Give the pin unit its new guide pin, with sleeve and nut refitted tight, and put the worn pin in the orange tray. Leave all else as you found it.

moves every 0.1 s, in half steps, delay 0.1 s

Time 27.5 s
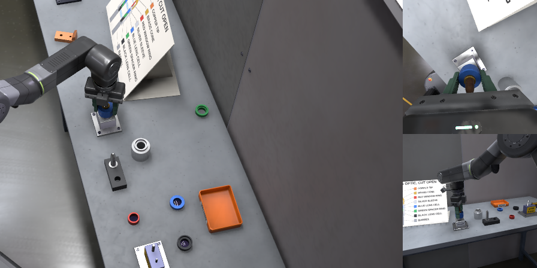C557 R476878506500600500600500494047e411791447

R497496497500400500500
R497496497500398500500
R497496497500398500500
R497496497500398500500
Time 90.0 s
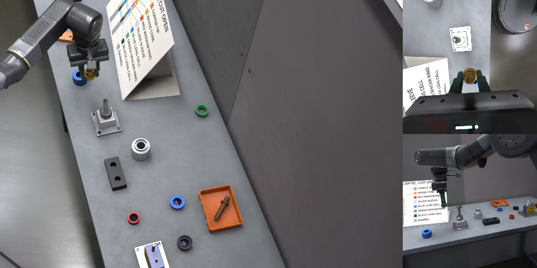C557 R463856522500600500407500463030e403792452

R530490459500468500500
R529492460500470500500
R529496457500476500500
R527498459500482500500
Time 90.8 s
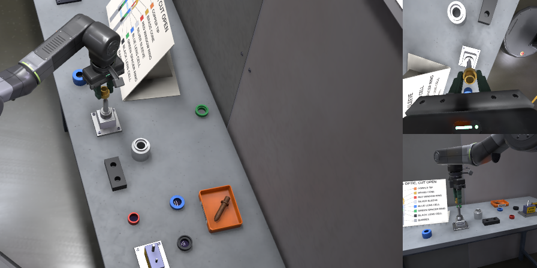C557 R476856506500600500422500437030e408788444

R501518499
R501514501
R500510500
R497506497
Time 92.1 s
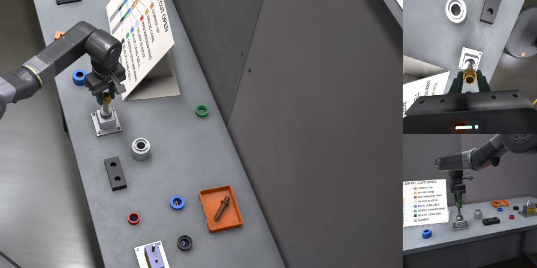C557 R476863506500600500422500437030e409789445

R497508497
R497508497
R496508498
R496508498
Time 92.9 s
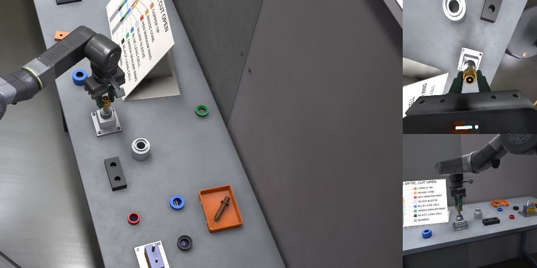C557 R476868507500600500422500437030e409790445

R499498496
hold
hold
R499500499
R499506499
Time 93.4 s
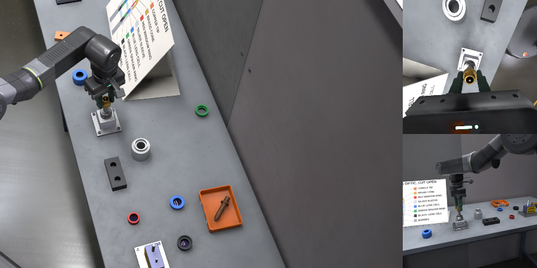C557 R476868506500600500422500437030e409790445

R499512499
R500514497
R500514497
R499514499
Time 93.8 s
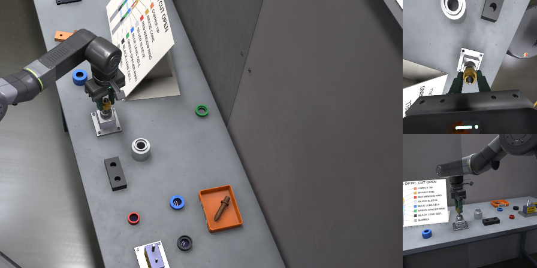C557 R476871506500600500422500437030e410790445

R499512499
R500512497
R500510497
R499508499
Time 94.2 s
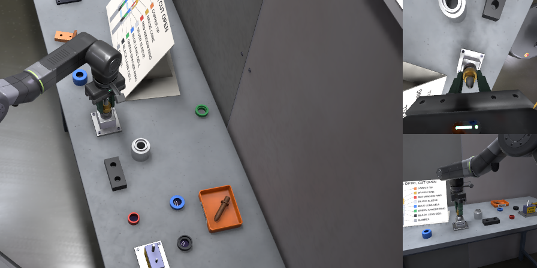C557 R476874506500600500422500437030e410791446

R496506498
R496506498
hold
R499502499
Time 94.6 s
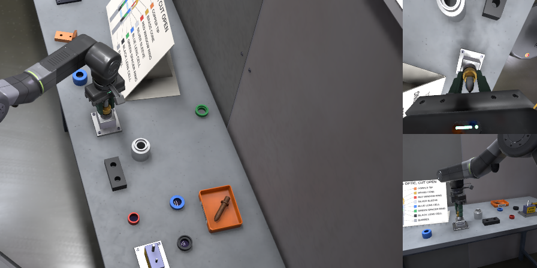C557 R476876506500600500422500437030e410791446

hold
hold
R497500497
R497498497500500500534
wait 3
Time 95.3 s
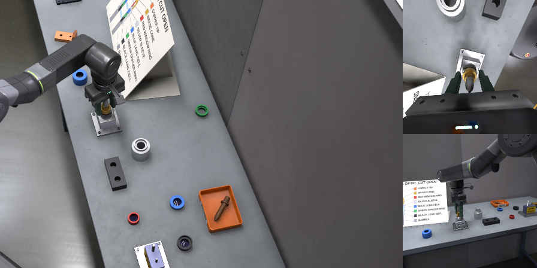C557 R476876506500600500422500437051e410791446

R499496499
hold
hold
hold
R499490499
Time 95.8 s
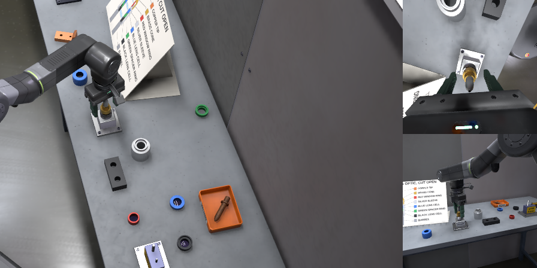C557 R476876506500600500422500437064e410791446

R499482499
R497476497
R499472496500498500500
R500462497500492500500
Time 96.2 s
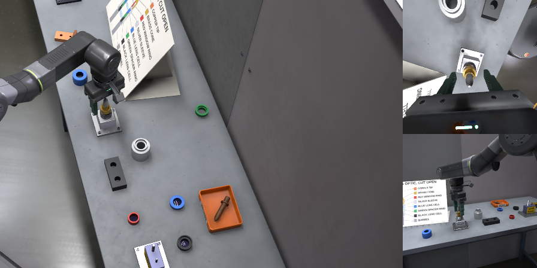C557 R476872506500600500422500437064e410790446

R501454499500486500500
R500446497500476500500
R499444499500468500500
R491448511500466500500
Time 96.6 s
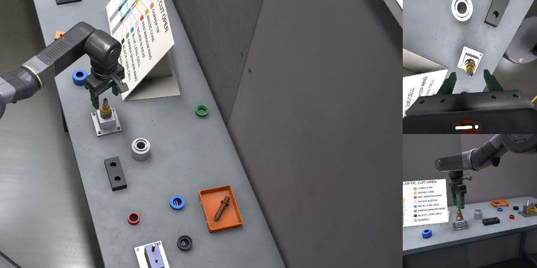C557 R476860506500600500434500425064e409789444

R482458525500466500500
R472478537500466500500
R466494542500466500500
R464500547500466500500
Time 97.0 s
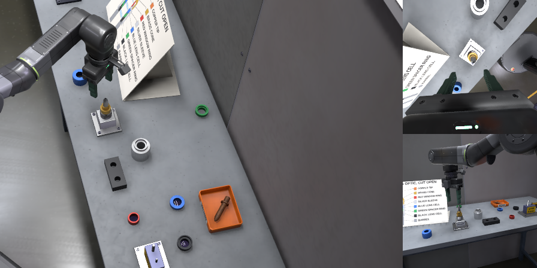C557 R472855513500600500453500412064e407790447

R464502547500466500500
R465502548503466500500
R467502550503466500500
R468502551500466500500
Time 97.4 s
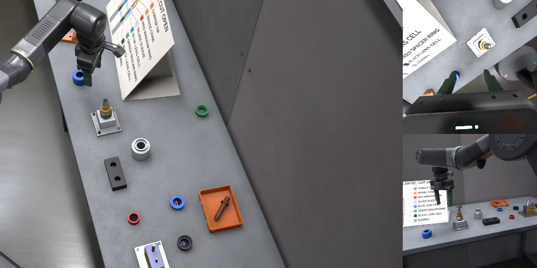C557 R464856525500600500481500402064e404794454

R470504550500466500500
R467510547500466500500
R467514544500468500500
R467518544501466501500
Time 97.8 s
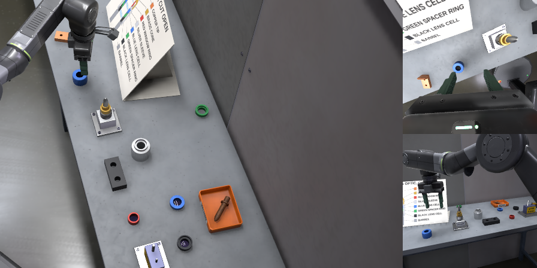C557 R458858535500600500504499400064e403799460

R470524541501466501500
R474532537501466499500
R480542532501466499500
R485550522500466500500
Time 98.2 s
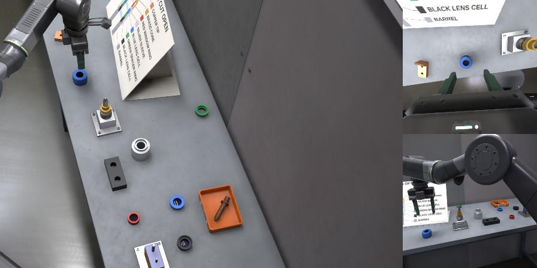C557 R452864544500600500529500404064e401805467

R491554514500466500500
R496558504501466501500
R499560499501468501500
R499556496501474499500
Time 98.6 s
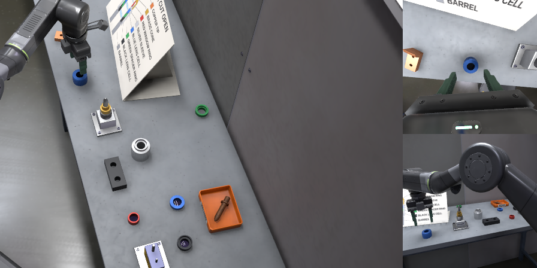C557 R451879547499600500556500417064e401809470

R499548496501482499500
R497538497500490500500
R499530499
R499524499
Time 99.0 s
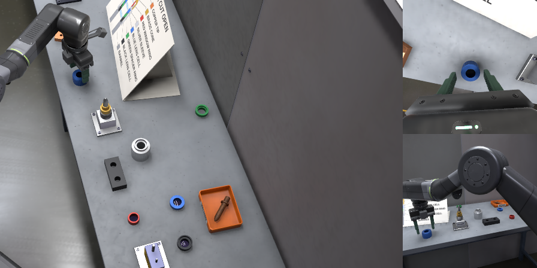C557 R451887547500600500563500422064e401810471

R497518497
R497512497
R499508499
R499504499
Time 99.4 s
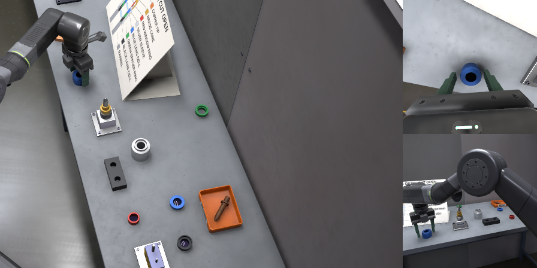C557 R451892547500600500563500422064e401811472

hold
hold
R499502496501500499493
R500506494
R502506496
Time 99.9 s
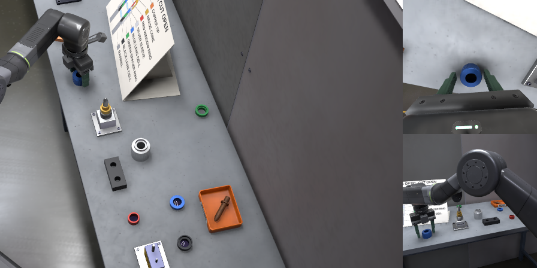C557 R450893547500600500563500422064e401811472

R503506497
R500504497
hold
hold
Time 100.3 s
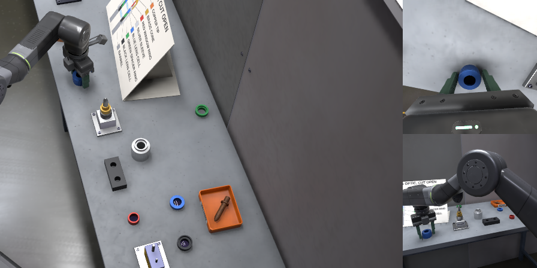C557 R451894547500600500563500422057e402811472

R499498499500500500460
R499498499500500500460
R500498497500500500490
R500498497500500500490
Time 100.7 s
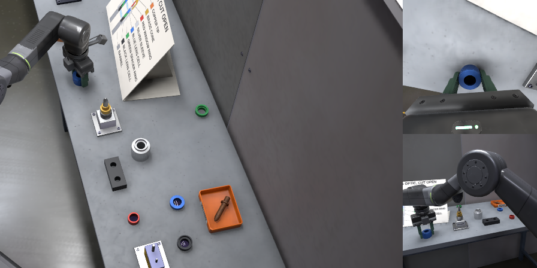C557 R451894547500600500563500422046e402811472

R499498499500500500490
R497498497
hold
hold
R499498499
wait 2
R499492499
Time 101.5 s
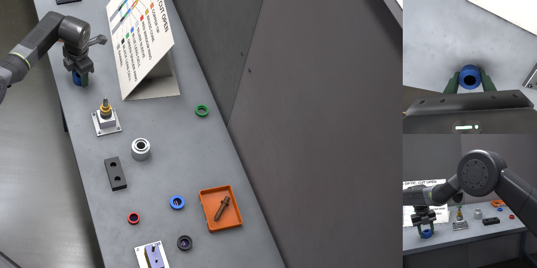C557 R451894547500600500563500422046e402811472

R499486499
R499480499
R499476499
R499468499
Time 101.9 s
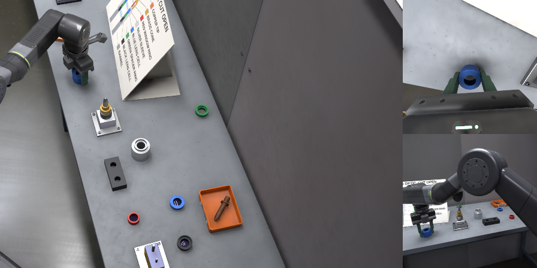C557 R451892547500600500563500422046e402811471

R497460497
R497452497
R497444497
R497440497
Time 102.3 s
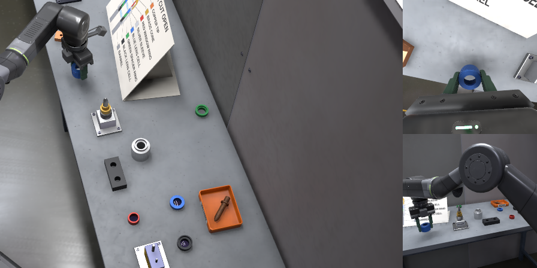C557 R451883547500600500563500422046e401809470

R500438497
R502440493
R505444487
R511446482
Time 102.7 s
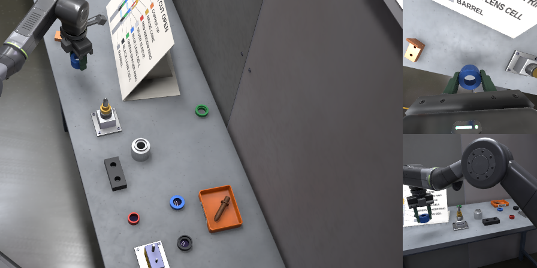C557 R451870546500600500563500422046e400807468

R515448475
R517454465
R519462458
R525468453
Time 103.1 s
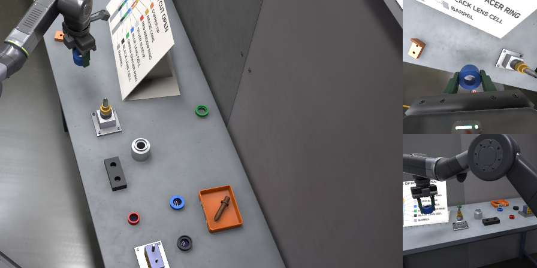C557 R455859539500600500563500422046e402801463

R529478452
R529484452
R529488449
R529490449
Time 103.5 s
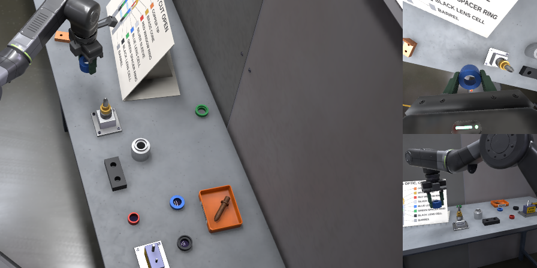C557 R461855530500600500563500422046e403797458

R530490450
R530492450
R529492449
R526492449
